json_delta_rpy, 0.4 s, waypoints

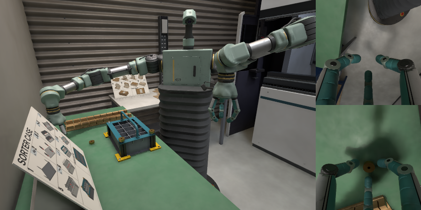R 484 -604 25, 0 0 -100, -20 -98 0, 44, tips 0 -30 147, 26 15 147, -26 15 146. L 400 199 196, 0 0 -100, -100 -8 0, 37, tips 0 27 146, 23 -13 146, -23 -13 146. Base. Camera 1091 157 472, -90 -30 -32, -31 95 -3

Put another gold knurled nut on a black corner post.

{"right": {"position": {"x": 0.0, "y": 0.0, "z": -10.0}, "rotation": {"roll": 0.0, "pitch": 0.0, "yaw": 0.1}, "thumb": {"thumb_x": 0.0, "thumb_y": -0.6, "thumb_z": -0.1}, "index": {"index_x": 0.1, "index_y": -0.4, "index_z": -0.1}, "middle": {"middle_x": -0.4, "middle_y": 0.4, "middle_z": 0.0}}, "left": {"position": {"x": 0.1, "y": 0.0, "z": 0.0}, "rotation": {"roll": 0.1, "pitch": -0.1, "yaw": -0.1}, "thumb": {"thumb_x": 0.0, "thumb_y": -0.8, "thumb_z": 0.0}, "index": {"index_x": 0.0, "index_y": -0.1, "index_z": 0.0}, "middle": {"middle_x": 0.7, "middle_y": 0.5, "middle_z": -0.1}}}
